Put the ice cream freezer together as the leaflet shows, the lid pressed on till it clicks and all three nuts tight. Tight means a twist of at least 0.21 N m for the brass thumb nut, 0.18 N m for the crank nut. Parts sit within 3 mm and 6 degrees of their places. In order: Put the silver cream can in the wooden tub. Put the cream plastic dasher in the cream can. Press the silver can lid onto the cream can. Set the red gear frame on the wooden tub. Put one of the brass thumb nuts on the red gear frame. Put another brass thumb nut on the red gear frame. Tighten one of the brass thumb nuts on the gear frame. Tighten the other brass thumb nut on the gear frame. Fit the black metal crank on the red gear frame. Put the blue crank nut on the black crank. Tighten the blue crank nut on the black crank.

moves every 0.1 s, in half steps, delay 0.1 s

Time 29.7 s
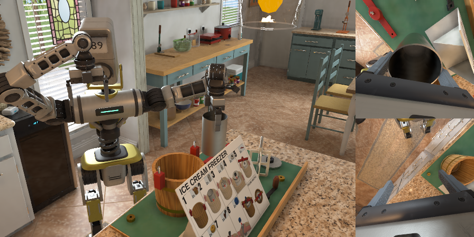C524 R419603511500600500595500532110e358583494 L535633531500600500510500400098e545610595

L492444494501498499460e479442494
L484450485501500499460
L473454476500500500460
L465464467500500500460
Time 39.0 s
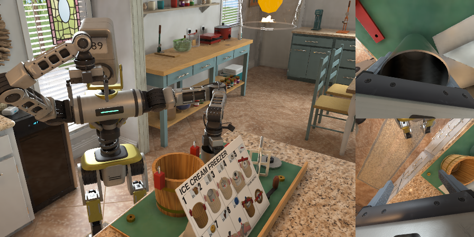C524 R419603511500600500595500532110e358583494 L535678531500600500520500402099e546625602

L500484500
L499486499
hold
hold
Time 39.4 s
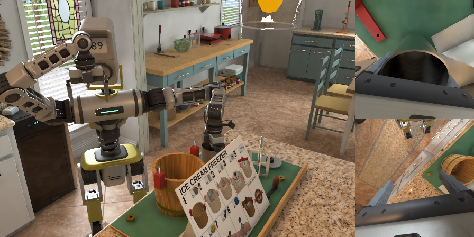C524 R419603511500600500595500532110e358583494 L535675530500600500520500402099e546624602

hold
Re494494505 L500488500
L500476500
L499464501
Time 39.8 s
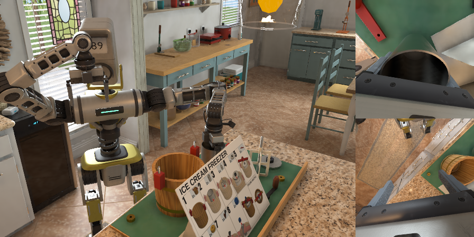C524 R419603511500600500595500532110e357582494 L535673530500600500520500402099e546624602

L500456500
L500452500
L500452500
L500454500
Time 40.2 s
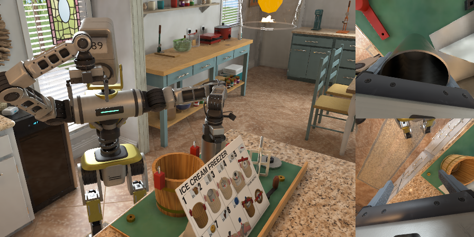C524 R419603511500600500595500532110e357582495 L535664531500600500520500402099e546622601

L501454501
L501454501
L500452500
L500452500
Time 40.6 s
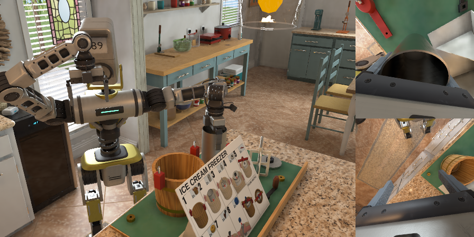C524 R419603511500600500595500532110e357582495 L535655531500600500520500402099e546619600

L500452500
L499454501
L497454500
L497452500
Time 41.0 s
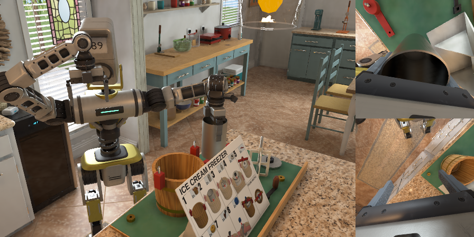C524 R419603511500600500595500532110e357582495 L535645531500600500520500402099e546616598

L500452500
L500452500
L499454501
L499454501e492472494
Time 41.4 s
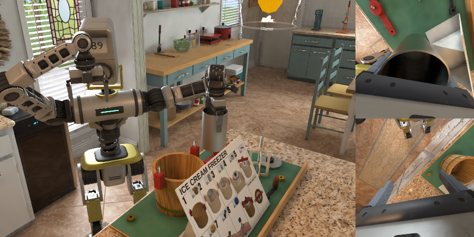C524 R419603511500600500595500532110e357582495 L535635531500600500520500402099e545612596

L499456499e490464498
L497456497e487460498
L495458494
L493462493e486466493
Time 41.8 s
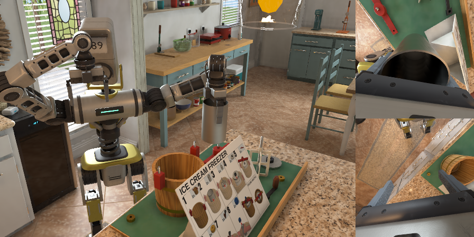C524 R419603511500600500595500532110e357582495 L535626531500600500520500402099e543604595

L491470492
L489478494
L493484495
L497490497
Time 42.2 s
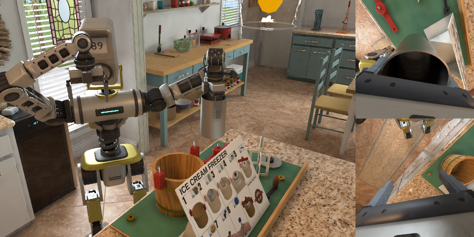C524 R419603511500600500595500532110e357582495 L533620529500600500520500402099e541599593

L499496499
hold
hold
L491498492
L481496485
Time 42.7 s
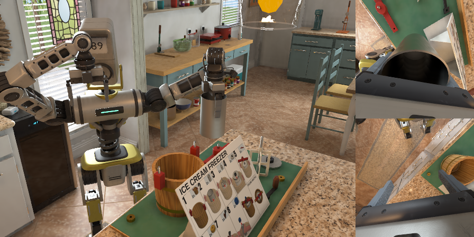C524 R419603511500600500595500532110e357582495 L533620529500600500520500402099e540598592

L470496476
L464498468e487472477
L461498465
L461496465
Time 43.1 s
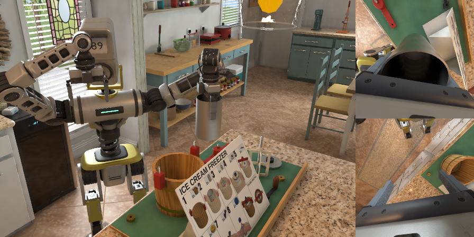C524 R419603511500600500595500532110e357582495 L527620523500600500520500402099e539594589

L460496466
L460496466
L461496465
L463496464
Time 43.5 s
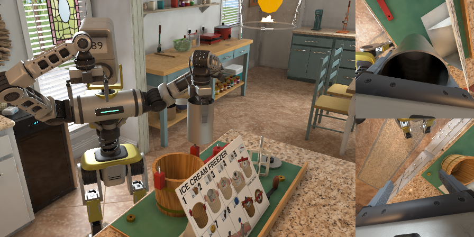C524 R419603511500600500595500532110e357582495 L519620517500600500520500402099e536589582

L461498465
L460498466
L460496464e474478467
L463496464
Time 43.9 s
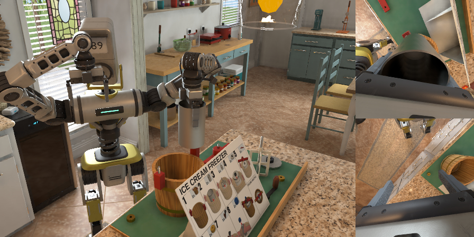C524 R419603511500600500595500532110e357582495 L510620508500600500520500402099e532585574

L465500467
L468510470
L473522476
L478534482
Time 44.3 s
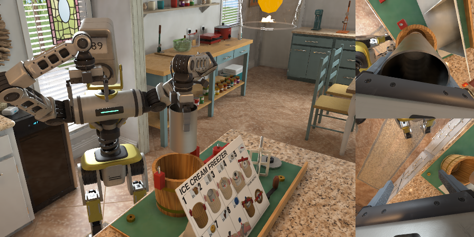C524 R419603511500600500595500532110e357582495 L502621500500600500520500402099e527582567

L485542486
L491546492
L496548498
L499548501
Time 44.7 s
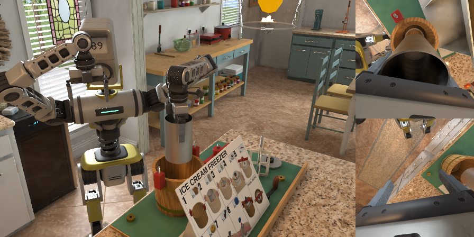C524 R419603511500600500595500532110e357582495 L499630497500600500520500402099e527584563

L500550503e509510498
L499550501
L500548500
L500548500
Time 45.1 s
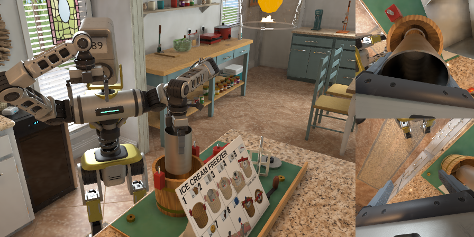C524 R419603511500600500595500532110e357582495 L498642497500600500520500402099e529587563

L500546500
L499546501
L499548501
L499550501
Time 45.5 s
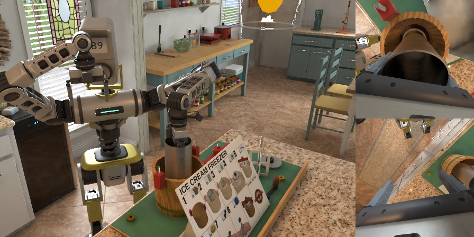C524 R419603511500600500595500532110e357582495 L498651497500600500520500402099e531590561

L499548499
L499546499
L500542500e510528491
L501536501
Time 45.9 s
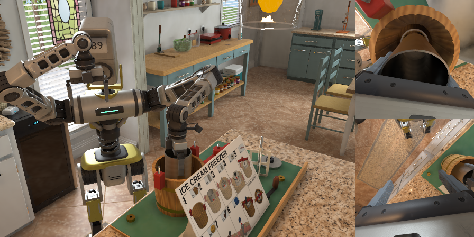C524 R419603511500600500595500532110e357582495 L498664497500600500520500402099e532594559

L501526501
L500514500
L499506501
hold
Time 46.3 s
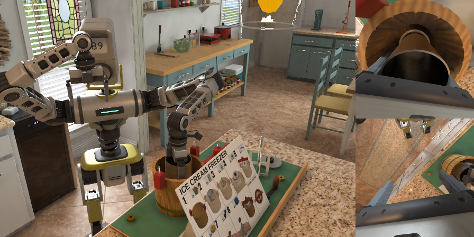C524 R419603511500600500595500532110e357582495 L498671497500600500520500402099e534598558

hold
L500496500
hold
L501500501
L503504500
L503508500
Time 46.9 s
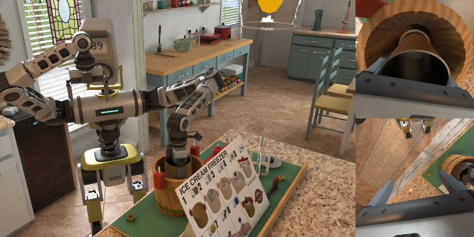C524 R419603511500600500595500532110e357582495 L498671497500600500520500402099e534598558

L501510501
L500512503
L499512501
L500510500
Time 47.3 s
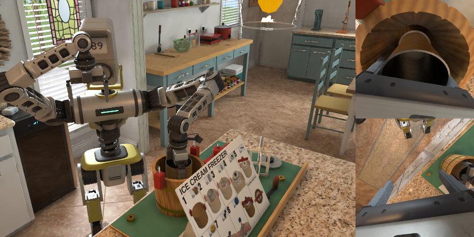C524 R419603511500600500595500532110e357582495 L499674497500600500520500402099e534600557

L500508500
L499506501
L499506501
L500504500
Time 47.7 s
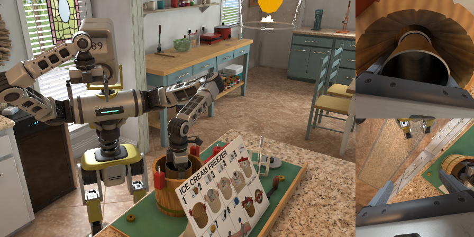C524 R419603511500600500595500532110e357582495 L499677497500600500520500402099e535601557

L500504500
L500504500
hold
L500506500
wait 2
L500502500
L500500500500500500514
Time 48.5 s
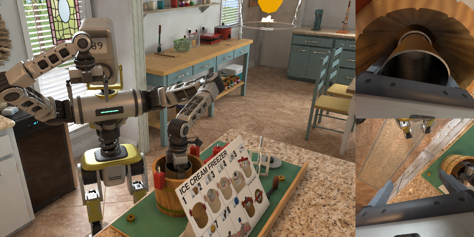C524 R419603512500600500595500532110e357582495 L499677497500600500520500402099e535601556

hold
hold
hold
L500496500
L500476500
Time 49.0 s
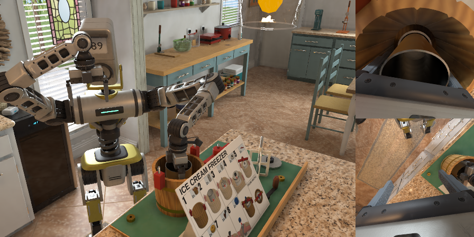C524 R419603511500600500595500532110e357582495 L499677497500600500520500402110e535601556

L500454500
L500444500
L500442500
L500440500
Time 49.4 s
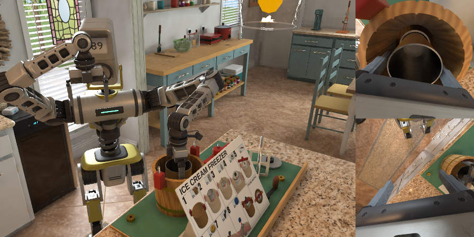C524 R419603511500600500595500532110e357582495 L499671497500600500520500402110e534598558

L500444500
L500466500
hold
hold
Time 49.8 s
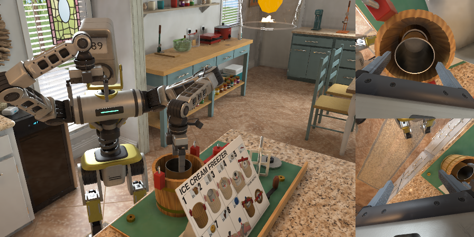C524 R419603511500600500595500532110e357582495 L499658497500600500520500402110e533595560

hold
L501484501500500500493
L504466504500500500479
L511448509
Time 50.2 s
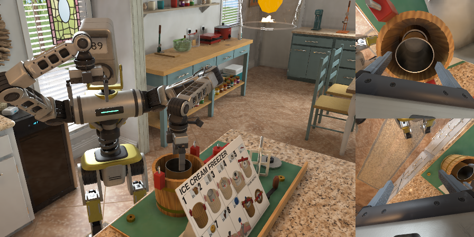C524 R419603511500600500595500532110e357582495 L499657498500600500520500402106e533595561

L522442515500500500493e500482527
L534450526
L545466535500500500493
L554482543
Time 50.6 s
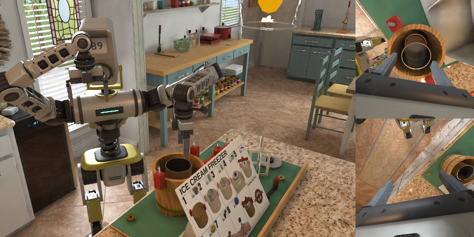C524 R419603511500600500595500532110e357582495 L504645502500600500520500402075e534592567

L562492546501500499492
L565496546
L564494548500500500493
L562494549
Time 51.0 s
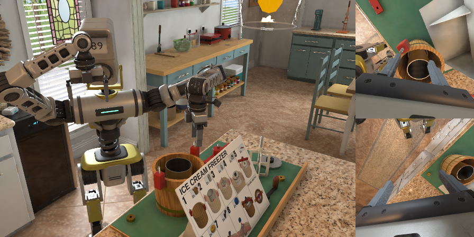C524 R419603511500600500595500532110e357582495 L518643512500600500520500402060e540597579

L561494550501500499493
L561494550e511530549
L561492548501500499493
L562492546500500500500
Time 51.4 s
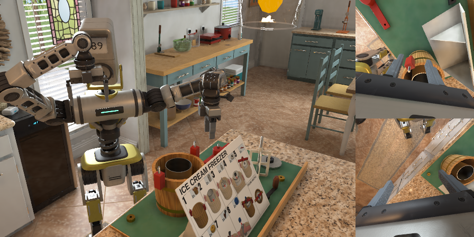C524 R419603511500600500595500532110e357582495 L531641523500600500520500402046e543605590

L567496545
L570498537
L572500530
L575502524
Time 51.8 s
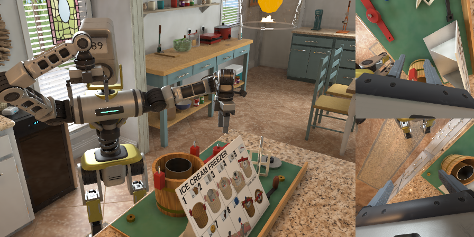C524 R419603511500600500595500532110e357582495 L546640532500600500520500402046e545613598

L578504522501500499503
L580506518
L581508516499500499496
L580508518
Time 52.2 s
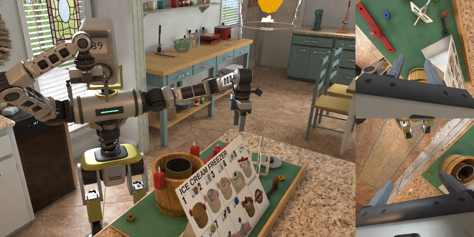C524 R419603511500600500595500532110e357582495 L563641537500600500520500402049e545616600

L578510519
L576514516
L572518511
L558526508e499490490
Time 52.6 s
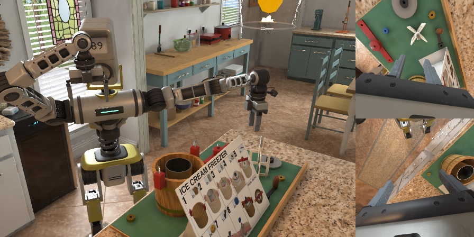C524 R419603511500600500595500532110e357582495 L580644541499600499520500402045e546617599

L542530508
L528526505
L517522501
L507512499
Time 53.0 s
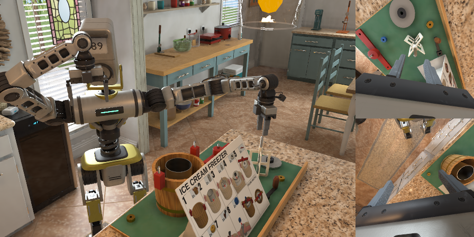C524 R419603511500600500595500532110e357582495 L588650542500600500520500402045e546616597

hold
hold
L500508500501500499503
L500518500500500500494
L500530500
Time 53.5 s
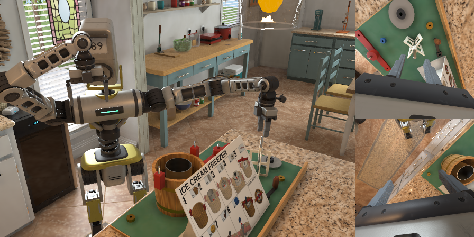C524 R419603511500600500595500532110e357582495 L589651542500600500520500402046e546617597

L500536500500500500491
L500538500
L499540501500498500496
L499536501
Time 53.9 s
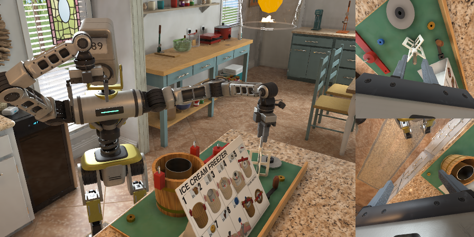C524 R419603511500600500595500532110e357582495 L589659542500600500520500402035e546620599

L499530501500500500500
L499520501
L500512500
L500506500
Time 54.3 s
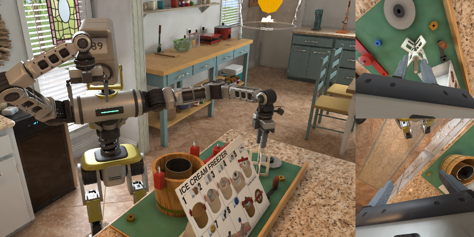C524 R419603511500600500595500532110e357582495 L588665543500600500520500402031e546622600

hold
hold
L500500500500500500469
hold
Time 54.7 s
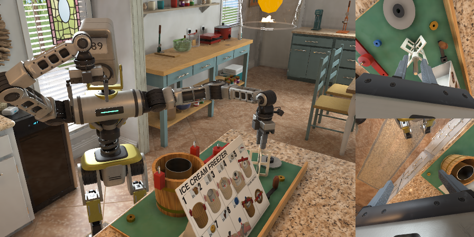C524 R419603511500600500595500532110e357582495 L588666543500600500520500402031e546622601

hold
hold
hold
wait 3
L501496501
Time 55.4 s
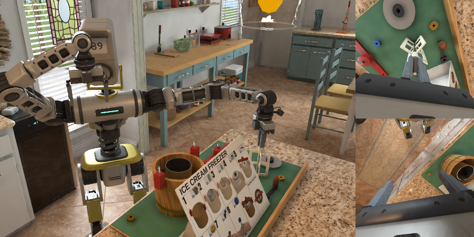C524 R419603511500600500595500532110e357582495 L588666543500600500520500402009e546622601

L501494501
L501488499
L500484497
L499480499
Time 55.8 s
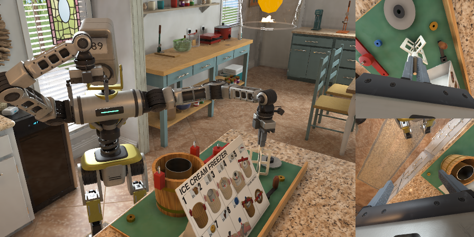C524 R419603511500600500595500532110e357582495 L589665543500600500520500402009e546622600

L499478499
L500476500
L500476500
L501476499
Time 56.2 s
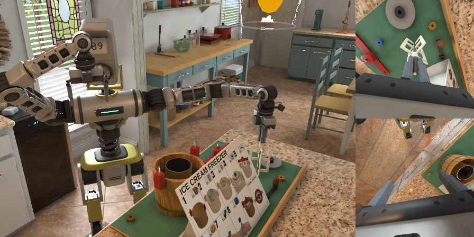C524 R419603511500600500595500532110e357582495 L588660543500600500520500402009e546621599

L501478499
L500484500
L500490500
L500494500
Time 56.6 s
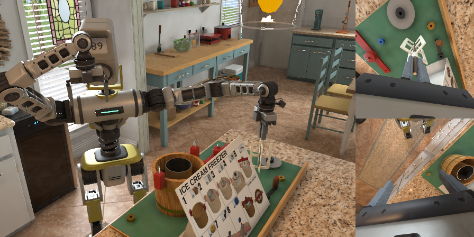C524 R419603511500600500595500532110e357582495 L589656542500600500520500402009e546619598

hold
hold
L492490499
L483478499
